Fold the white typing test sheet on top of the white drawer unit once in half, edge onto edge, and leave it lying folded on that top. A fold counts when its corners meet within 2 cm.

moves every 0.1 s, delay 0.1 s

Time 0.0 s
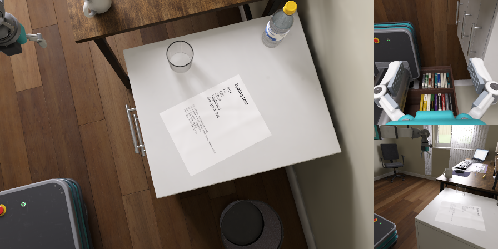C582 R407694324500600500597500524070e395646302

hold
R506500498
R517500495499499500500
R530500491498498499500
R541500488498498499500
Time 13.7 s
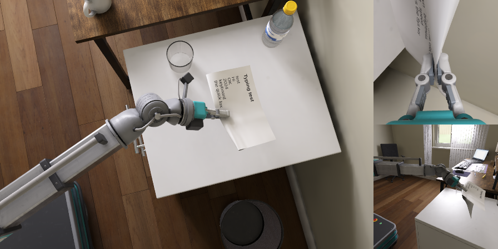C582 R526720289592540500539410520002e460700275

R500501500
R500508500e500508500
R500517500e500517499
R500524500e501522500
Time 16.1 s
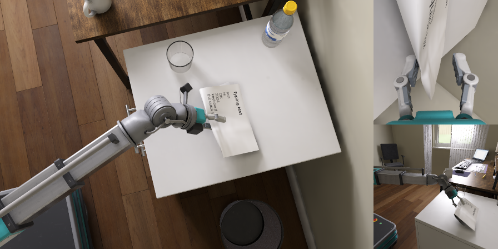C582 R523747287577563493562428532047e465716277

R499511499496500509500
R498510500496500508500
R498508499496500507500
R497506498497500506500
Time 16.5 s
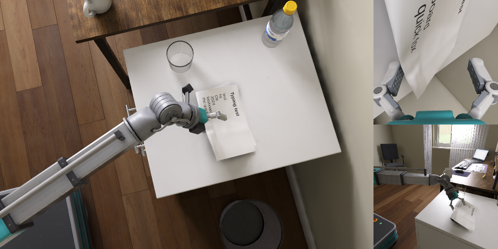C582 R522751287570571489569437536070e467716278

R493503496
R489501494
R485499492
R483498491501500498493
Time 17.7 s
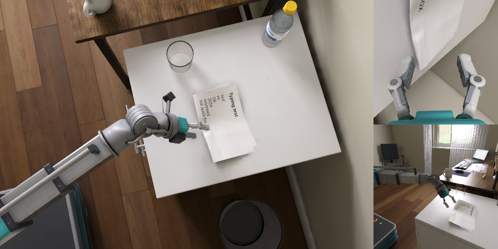C582 R511747281578562494561427531049e452717270

R500500501501500500460
R501502505503498502460
R501504511506495503460
R502505516508493504460
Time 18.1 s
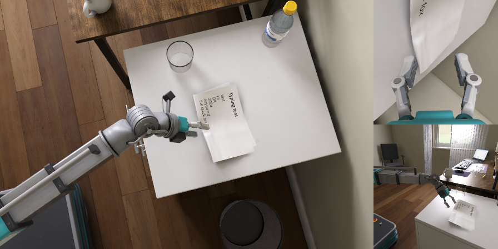C582 R511748283577564497561427530040e453716270

R502505518509492505464
R502505519510491506500
R502504518510491506500
R502503516509493505500
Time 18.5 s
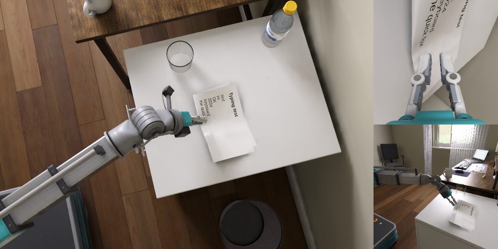C582 R512750291571568516563427528005e456716269

R502502513507494505500
R501506507502496507500
R500511502498499509500
R499513500496500511500
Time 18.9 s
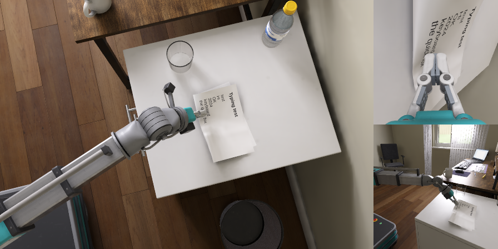C582 R513752295563573526568432527000e460716269

R498512499495500511500
R498510500495500510500
R498508500496500509500
R499506500498500506500
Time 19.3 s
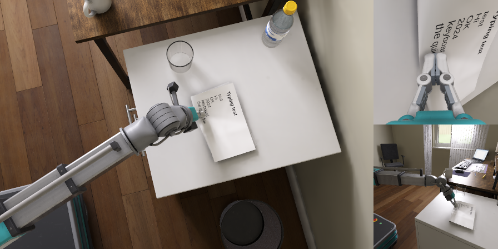C582 R512757295551583521577445531000e465716272

R500505500499500504500
hold
R500502500499500501500
hold
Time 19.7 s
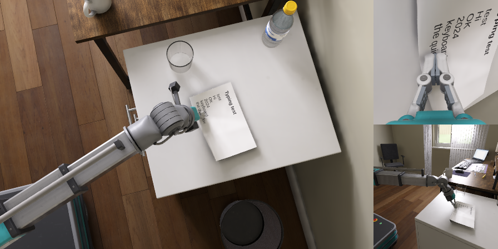C582 R512758295547586520580449532000e468717273

hold
hold
R500495500502500495500
R499489501505500489500
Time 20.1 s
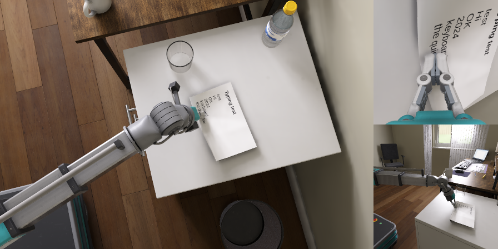C582 R512758295548586519579448532000e468717273

R497484506506500486500
R496485512505500487500
R495491517503500492500
R494497518
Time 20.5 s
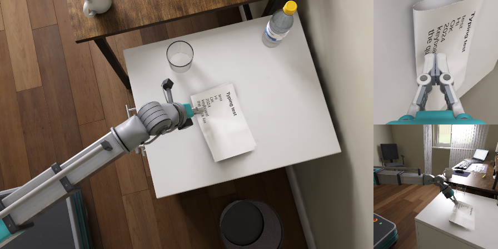C582 R510752299562574525568433528000e460716272

R495504515499500503500
R496509509497500507500
R497511504496500510500
R498512501496500511500
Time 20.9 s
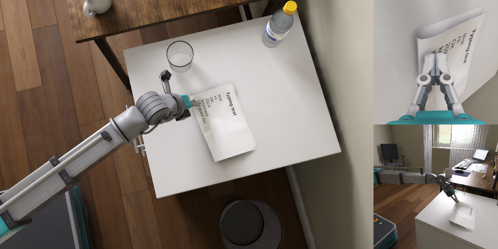C582 R508755304558578523572438529000e459716278

R499510499496500510500
R499507499497500508500
R500504500
R500501500
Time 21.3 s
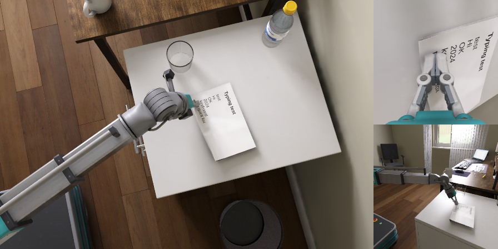C582 R508758304547586520580449532000e464716280

R500495499502500494500
R500489498504500488500
R501484490505500486500
R505484482506500487500
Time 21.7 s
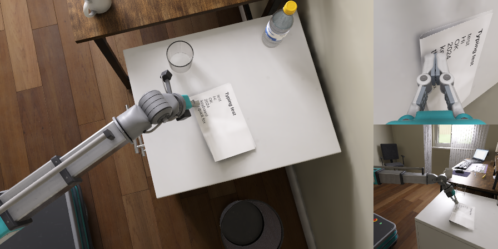C582 R508755303556579523573439530000e461717279

R510487471504500490500
R513492463502500494500
R514496459502500497500
R514498459
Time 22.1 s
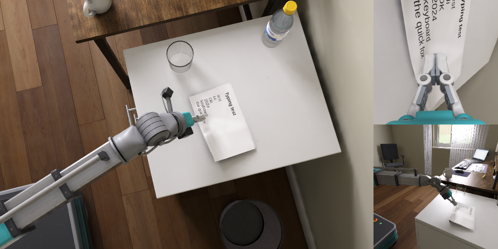C582 R513751287566570527565429526000e459716261

R513500464
R510501472499500501500
R506503482499500502500
R503503490499500502500
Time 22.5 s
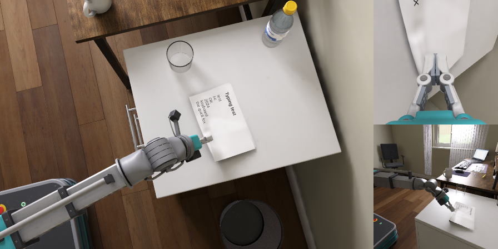C582 R517751275565571527565429526000e463716252

R502502496499501501500
hold
hold
hold
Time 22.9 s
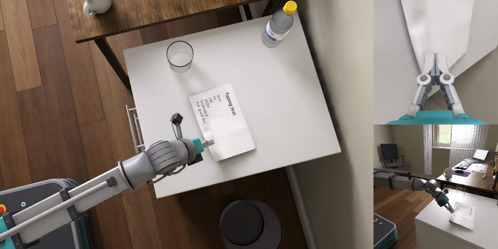C582 R518752274564572526567431526000e464716250

R500505498498500504500
R501510497497500508500
R503511499496500510500
R503511500496500510500
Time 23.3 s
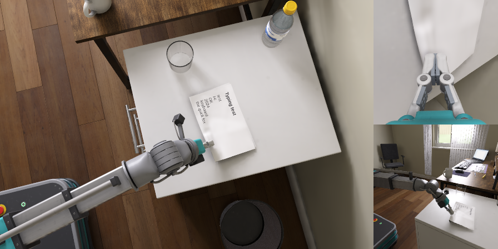C582 R518754273559578524572437529000e466716250

R503509501496500509500
R503507502497500507500
R502505502498500505500
hold
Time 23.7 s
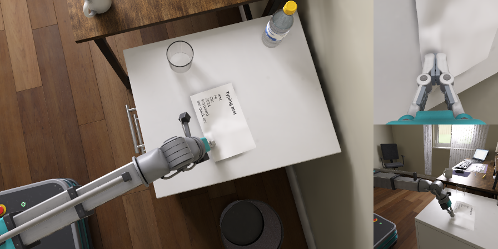C582 R520758273549585520579447531000e473716253

R500496499501499496500
R500490498504499490500
R499485492506500487500
R500485487506501487500
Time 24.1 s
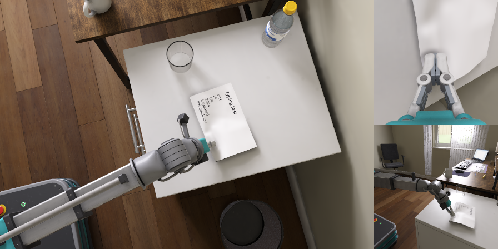C582 R520755273556580523574440530000e471716252

R502488483504500491500
R503494482502500495500
R502497487
hold
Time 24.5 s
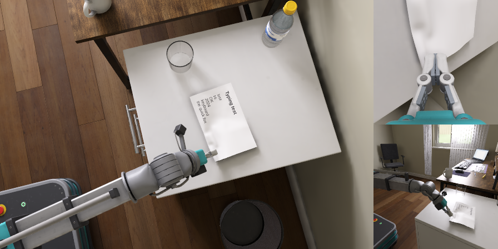C582 R520751265565572526566430526000e466716242

hold
hold
R503505499498500504500
R507510497496500508500
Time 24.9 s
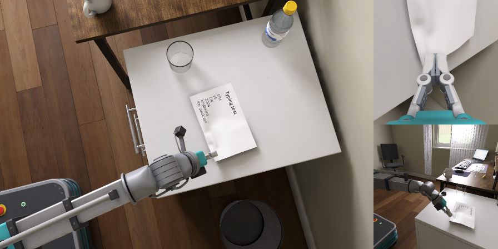C582 R521752265563573525568432527000e467716243

R507512498496500510500
R505511500496500511500
R503510501496500510500
R502508501497500507500
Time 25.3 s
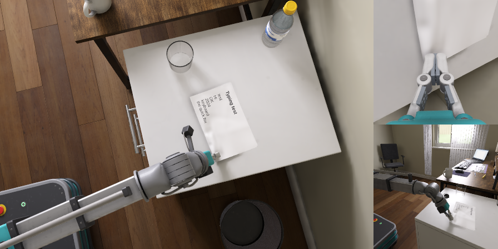C582 R523757264552582521577443531000e473716244

R501505500498500505500
R501503500498500503500
hold
hold
